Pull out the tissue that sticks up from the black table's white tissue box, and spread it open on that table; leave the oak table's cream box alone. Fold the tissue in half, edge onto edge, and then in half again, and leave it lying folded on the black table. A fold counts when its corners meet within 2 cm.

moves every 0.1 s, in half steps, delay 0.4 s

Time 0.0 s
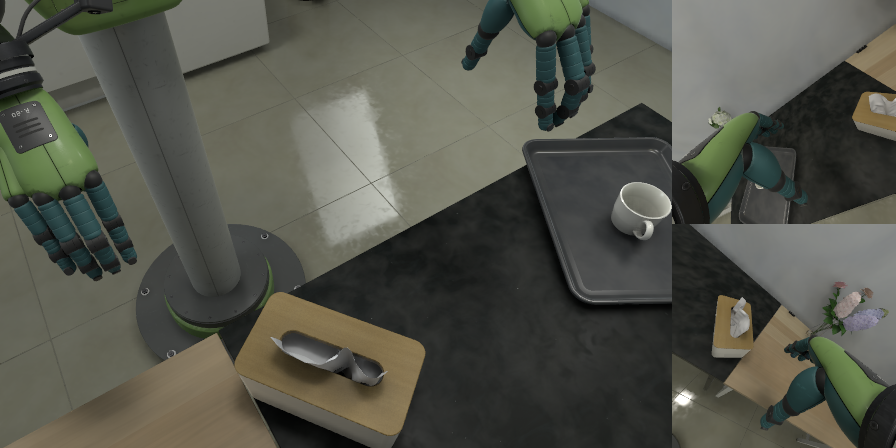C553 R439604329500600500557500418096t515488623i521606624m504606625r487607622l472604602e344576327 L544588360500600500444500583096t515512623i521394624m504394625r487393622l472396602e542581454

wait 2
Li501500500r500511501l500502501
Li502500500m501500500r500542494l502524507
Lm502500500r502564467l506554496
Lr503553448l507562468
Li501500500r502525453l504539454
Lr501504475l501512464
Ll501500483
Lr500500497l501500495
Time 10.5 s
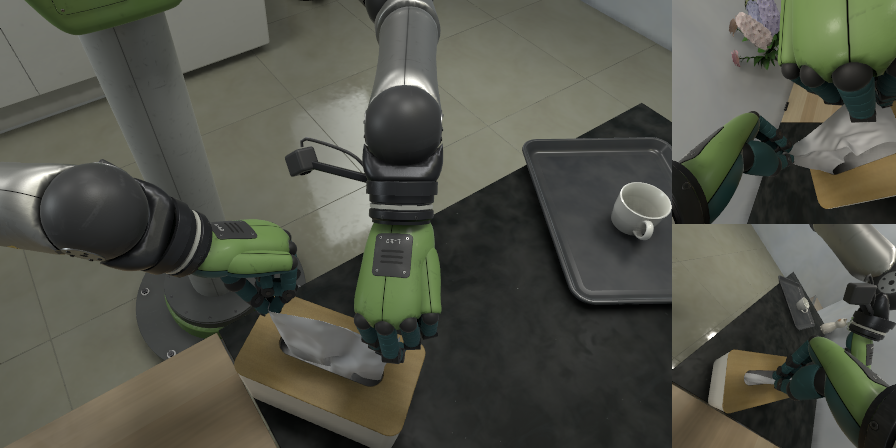C553 R480623317515596478581501559000t514539625i524548625m506548626r490543556l478542551e373581327 L512623304517597481525514596000t516460625i524451625m505453626r490457556l478458551e521594419

hold
R500500500 L501502499
hold
hold
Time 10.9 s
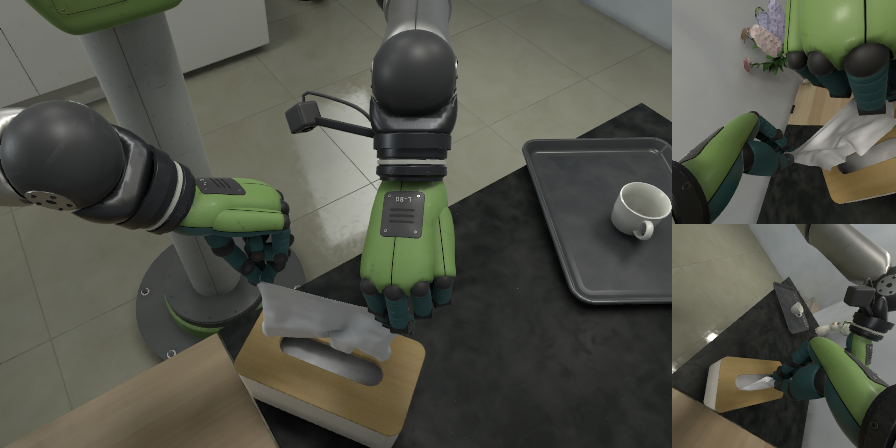C553 R480612319515596478581501559000t514539625i524548625m506548626r490543556l478542551e373576325 L513612306517597481525514596000t516460625i524451625m505453626r490457556l478458551e523589418

hold
hold
L500500500
hold
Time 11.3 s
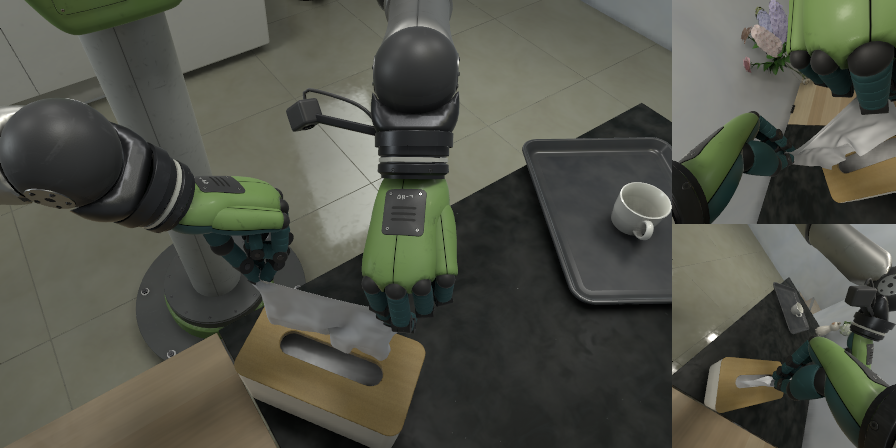C553 R479612319515597479581501559000t514539625i524548625m506548626r490543556l478542551e373576325 L514612306517597482525514596000t516460625i524451625m505453626r490457556l478458551e523589418

hold
hold
hold
hold
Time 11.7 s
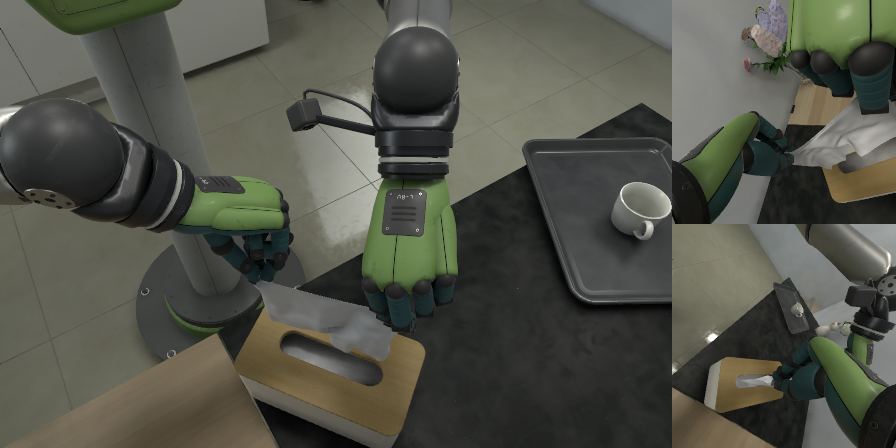C553 R479612319515597479581501559000t514539625i524548625m506548626r490543556l478542551e373576325 L514612306517597482525514596000t516460625i524451625m505453626r490457556l478458551e523589418

hold
hold
hold
hold
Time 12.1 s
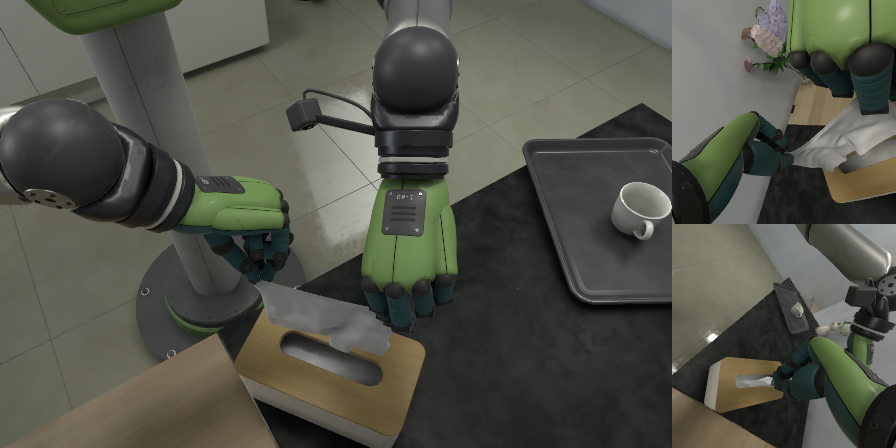C553 R479612319515597479581501559000t514539625i524548625m506548626r490543556l478542551e373576325 L513612306517597482525514596000t516460625i524451625m505453626r490457556l478458551e523589418

hold
hold
hold
hold
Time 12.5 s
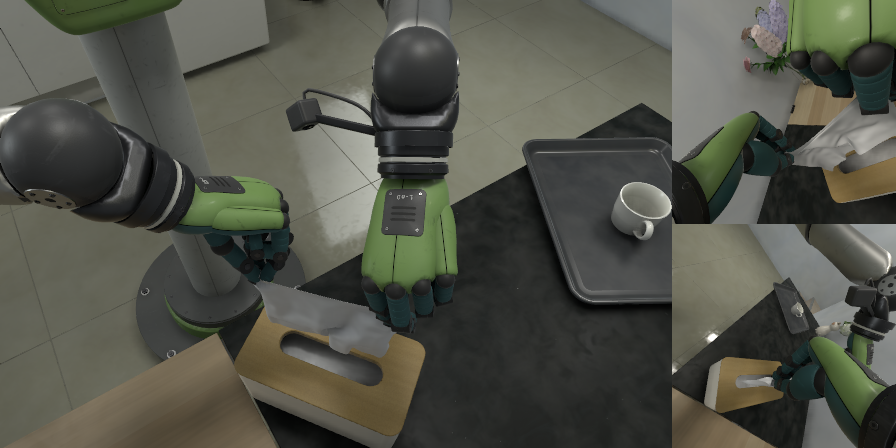C553 R479612319515597479581501559000t514539625i524548625m506548626r490543556l478542551e373576325 L513612306517597482525514596000t516460625i524451625m505453626r490457556l478458551e523589418

hold
hold
hold
hold
